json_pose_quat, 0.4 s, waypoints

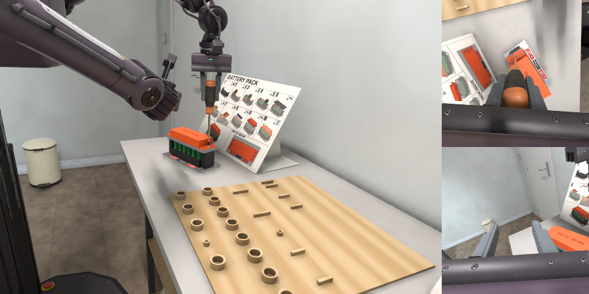R 362 -81 252, 0 100 -9, 97 -2 -26, 52. L 523 -49 235, 0 2 -100, -99 16 0, 29. Base. Camera 326 -893 389, 26 91 -34, 97 -26 5
{"right": {"position": [0.362, -0.081, 0.252], "rotation": [0.536, -0.586, -0.448, -0.411], "gripper": 0.052}, "left": {"position": [0.523, -0.049, 0.235], "rotation": [0.007, -0.648, 0.761, 0.005], "gripper": 0.029}, "base": [0.000, 0.000, 0.000]}

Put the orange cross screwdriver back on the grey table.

{"right": {"position": [0.362, -0.081, 0.251]}, "left": {"position": [0.524, -0.049, 0.239], "rotation": [0.004, -0.626, 0.780, 0.005], "gripper": 0.000}}
